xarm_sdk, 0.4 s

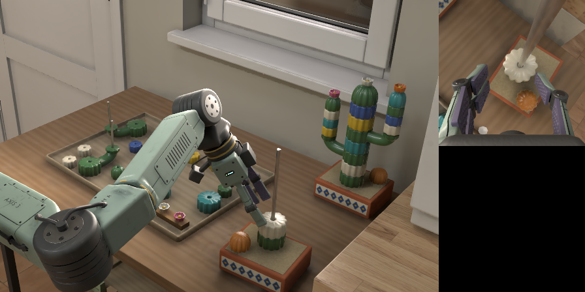R 625 -383 134, 32 -40 -86, -78 -63 0, 69. Base. Camera -208 -955 860, 67 54 -50, 64 -77 3
arm.set_servo_cartesian([625.2, -383.4, 134.1, 179.8, -30.4, -50.9])
arm.set_gripper_position(487)
base.move(0.0, 0.0, 0.0)

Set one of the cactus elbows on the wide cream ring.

arm.set_servo_cartesian([617.5, -288.3, 142.9, 180.1, -29.4, -35.0])
